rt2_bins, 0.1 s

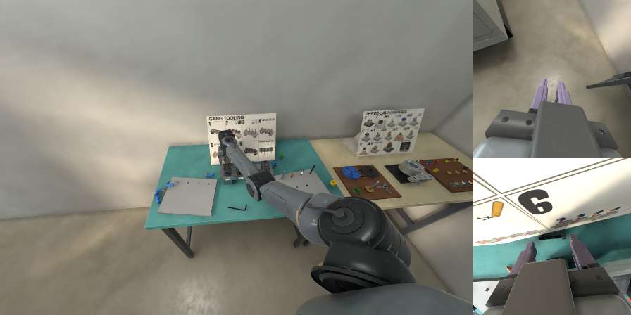R 527 -647 892, 0 0 -100, -90 -45 0, 69. L 531 294 1060, 60 11 -79, 3 -99 -12, 20. Base. Head -65 46. Camera 194 -73 1631, 29 -63 -72, -91 -42 0

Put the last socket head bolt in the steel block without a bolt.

0 128 128 126 128 128 128 68 128 128 128 128 128 128 199 128 128 128 128 128
